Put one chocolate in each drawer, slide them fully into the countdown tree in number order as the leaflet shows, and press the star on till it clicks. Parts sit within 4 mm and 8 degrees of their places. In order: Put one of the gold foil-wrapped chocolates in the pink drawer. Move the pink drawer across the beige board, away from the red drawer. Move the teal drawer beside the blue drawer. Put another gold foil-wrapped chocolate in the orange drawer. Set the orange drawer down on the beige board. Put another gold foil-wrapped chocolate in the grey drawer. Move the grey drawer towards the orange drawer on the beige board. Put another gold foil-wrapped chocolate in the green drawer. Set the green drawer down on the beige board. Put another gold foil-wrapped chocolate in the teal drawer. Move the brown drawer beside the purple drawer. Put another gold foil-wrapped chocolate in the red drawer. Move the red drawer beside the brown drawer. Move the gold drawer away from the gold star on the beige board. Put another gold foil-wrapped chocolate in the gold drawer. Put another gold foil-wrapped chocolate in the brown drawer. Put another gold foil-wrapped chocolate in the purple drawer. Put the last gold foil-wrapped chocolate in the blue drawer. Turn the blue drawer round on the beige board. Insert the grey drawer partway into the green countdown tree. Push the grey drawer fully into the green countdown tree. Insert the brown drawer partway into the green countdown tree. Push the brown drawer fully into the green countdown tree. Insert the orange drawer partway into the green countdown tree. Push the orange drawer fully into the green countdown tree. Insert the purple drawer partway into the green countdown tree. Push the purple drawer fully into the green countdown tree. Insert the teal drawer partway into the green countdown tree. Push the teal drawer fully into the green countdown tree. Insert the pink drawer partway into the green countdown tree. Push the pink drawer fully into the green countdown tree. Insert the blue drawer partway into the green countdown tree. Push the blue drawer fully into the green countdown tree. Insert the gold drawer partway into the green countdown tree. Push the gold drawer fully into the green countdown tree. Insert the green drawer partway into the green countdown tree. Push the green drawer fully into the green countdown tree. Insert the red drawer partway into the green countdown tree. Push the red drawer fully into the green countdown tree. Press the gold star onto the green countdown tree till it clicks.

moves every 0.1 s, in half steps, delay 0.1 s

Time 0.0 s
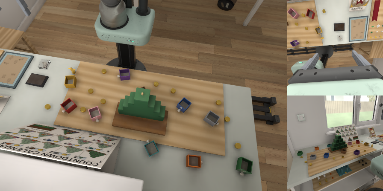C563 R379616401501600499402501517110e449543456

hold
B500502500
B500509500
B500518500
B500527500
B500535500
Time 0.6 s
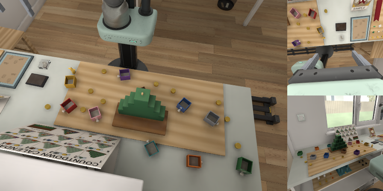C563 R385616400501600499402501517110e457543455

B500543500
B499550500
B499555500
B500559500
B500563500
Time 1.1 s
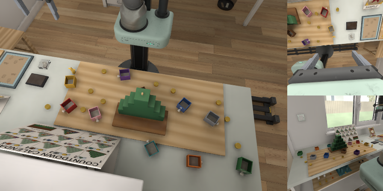C563 R410616396501600498402501517110e478543451

B500566500
B500568500
B499568500
B499567500
B500564500
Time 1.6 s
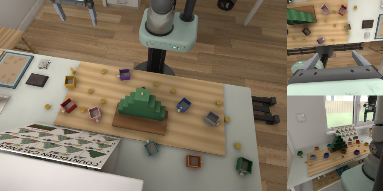C563 R451616389501600498402501517110e522543444

B500561500
B500557500
B500552500
B500546500
B500539500
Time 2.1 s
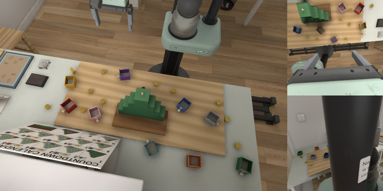C563 R481616384500600499402501517110e552543438

B499531500
B499523500
B501514500
hold
hold
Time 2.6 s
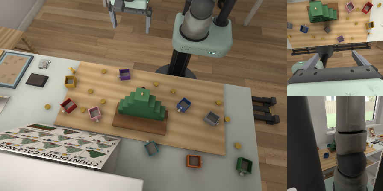C563 R492616382500600499402501517110e563543436

hold
hold
hold
hold
hold
R498502496502498500500
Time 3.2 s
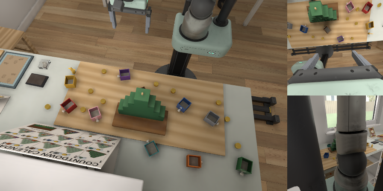C563 R492616382501600499402501517110e562543436

R497506488504492502500
R494510479504488504500
R491516473506484505500
R489522465508478505500e479508472
R486526454508476505500e471512469
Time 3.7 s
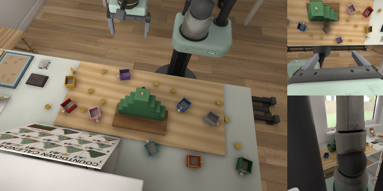C563 R490620376497600504400497504110e560544431

R483530450508474505500e468514463
R480540442508472503500e460518456
R476546437506474503500e452524455
R472552433504478502500e444530458
R471556429500480500500e435534461
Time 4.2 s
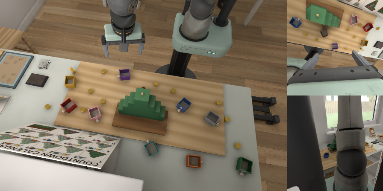C563 R484630362493599509402495481110e551548421

R467560424494484497500e427540467
R465560426490488497500e420544476
R465558428484490494500e415550486
R461552430481492492500e414554497
R456542435477496492500e411558507
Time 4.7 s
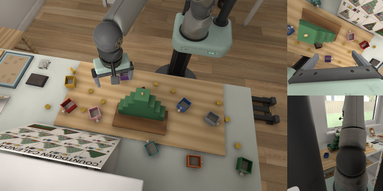C563 R475646341496600500405497469110e529560413

R452530441471500491500e414558520
R445516448467504489500e417560530
R436504457465508488500e420562538
R429492471465510490500e427560547
R423482484463514492500e435558552
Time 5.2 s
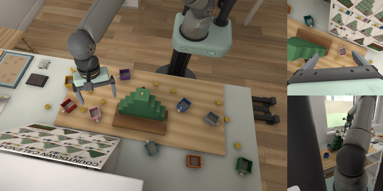C563 R458650326506595469404497473110e502581421

R416474498463518492500e442556559
R413468509465520492500e448554555
R414466520469520493500e458550554
R417468528471518493500e465546551
R422470533474518495500e473540548
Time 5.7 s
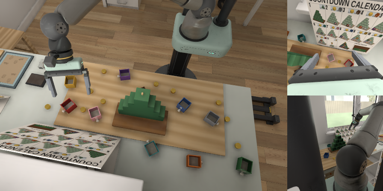C563 R434641329504580440400499492110e489595435

R432474533478516496500e480534540
R447480531482512496500e485528531
R461486526488510499500e489518527
R476492516492506499500
hold
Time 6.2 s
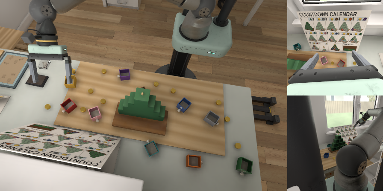C563 R421636336499571429400501502110e485602443

R498500500
hold
hold
R504526498508514501460
R508554497516528498460
R512570497525540494460
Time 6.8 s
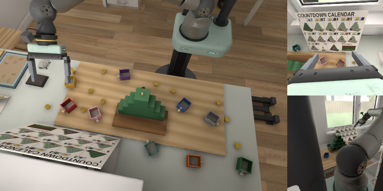C563 R421638336496571430400501507108e485601444

R510580499531550493467
R512580501533556489500
R512574505534558485500
R512570505532556481500e518506417
R514568503528556479500e510530419
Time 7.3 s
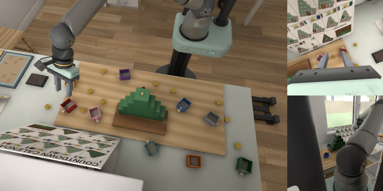C563 R424662336476590464418501557044e493591425

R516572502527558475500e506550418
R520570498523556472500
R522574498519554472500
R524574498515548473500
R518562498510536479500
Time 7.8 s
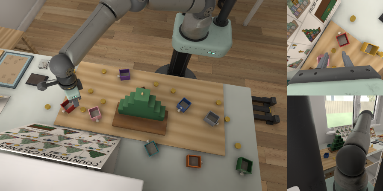C563 R428680337488599492454501589044e494605408

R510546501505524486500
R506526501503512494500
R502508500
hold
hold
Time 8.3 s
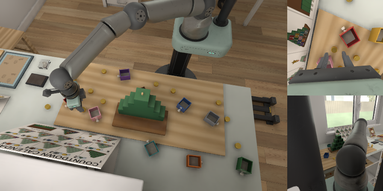C563 R431690337499600499473501596044e494616402

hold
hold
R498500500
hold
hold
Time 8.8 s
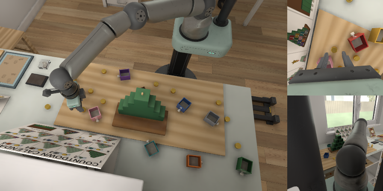C563 R430690337498600499473501596044e494617402

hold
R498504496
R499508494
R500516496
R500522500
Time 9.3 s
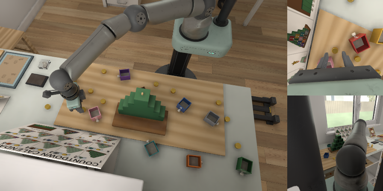C563 R430692336498600499473501596044e494619400

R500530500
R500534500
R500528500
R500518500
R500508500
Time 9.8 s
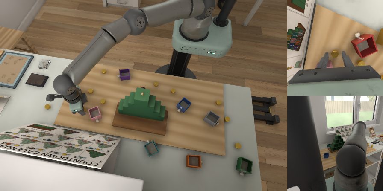C563 R430700336498600499473501596044e493622400

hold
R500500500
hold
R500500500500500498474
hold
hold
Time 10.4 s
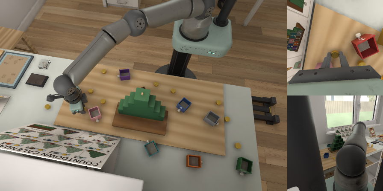C563 R430700336499600499473501596023e494623400

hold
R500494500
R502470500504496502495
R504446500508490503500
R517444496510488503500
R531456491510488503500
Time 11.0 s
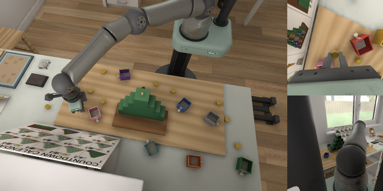C563 R431694336498600502469498595023e495620399

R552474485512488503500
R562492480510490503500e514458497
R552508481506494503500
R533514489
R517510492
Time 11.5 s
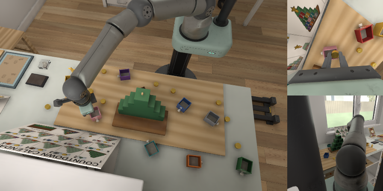C563 R444689332494599510461488591023e499608398

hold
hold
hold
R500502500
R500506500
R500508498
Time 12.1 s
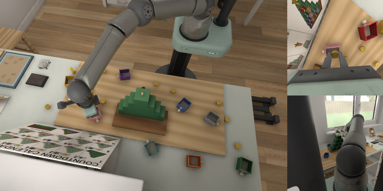C563 R446690331494599510461489591023e499608397

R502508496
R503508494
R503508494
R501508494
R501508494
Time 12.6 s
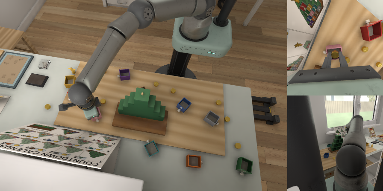C563 R446692330494599510461489591023e499610396

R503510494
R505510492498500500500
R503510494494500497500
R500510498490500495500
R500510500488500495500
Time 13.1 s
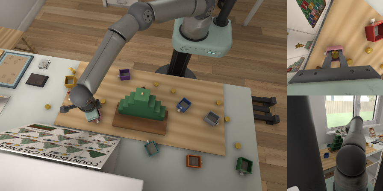C563 R447695328496600506460493592023e498612397

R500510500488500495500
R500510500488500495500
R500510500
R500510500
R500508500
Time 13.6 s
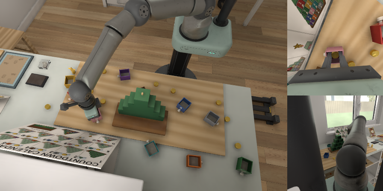C563 R447698328499600499460501592023e496611400

hold
R500500500
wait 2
R500500500500500500515
R500500500500500500507
hold
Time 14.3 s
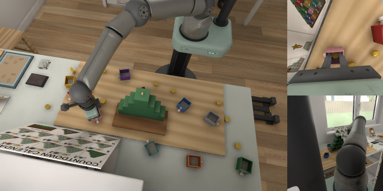C563 R447698328499600499460501592029e496612400

hold
R504488504500494500500
R509468513500484500500
R519454530500470500500
R533456552500456500500e496428564
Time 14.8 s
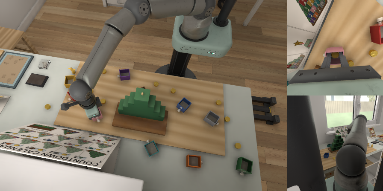C563 R448695329499600499455501589027e496608402

R544464565500448500500e496426576
R545474569500444500500e501434574
R546482565500442498500e501446568
R544486563500440498500e504454563
R542488558500442498500e504462559
